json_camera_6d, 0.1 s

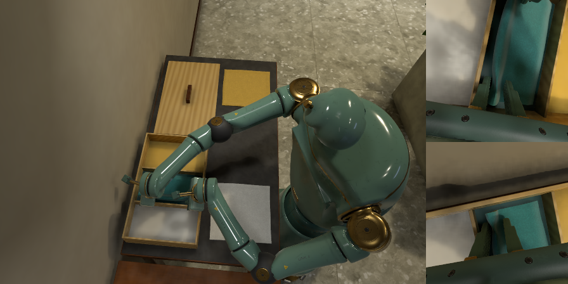R -250 195 1197, -28 28 92, 10 -94 32, 23. L -90 208 1190, -35 27 90, 10 -94 32, 24. Base. Camera 1958, 0 -51 -86
{"right": {"position": [-0.250, 0.195, 1.197], "rotation": [-0.954, -0.179, -0.241, 0.095, -0.942, 0.322], "gripper": 0.023}, "left": {"position": [-0.090, 0.208, 1.190], "rotation": [-0.931, -0.198, -0.305, 0.097, -0.943, 0.318], "gripper": 0.024}, "base": [0.000, 0.000, 0.000]}

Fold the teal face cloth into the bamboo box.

{"right": {"position": [-0.250, 0.194, 1.192], "rotation": [-0.954, -0.178, -0.242, 0.094, -0.943, 0.320], "gripper": 0.023}, "left": {"position": [-0.089, 0.207, 1.183], "rotation": [-0.931, -0.199, -0.305, 0.097, -0.943, 0.318], "gripper": 0.024}, "base": [0.000, 0.000, 0.000]}
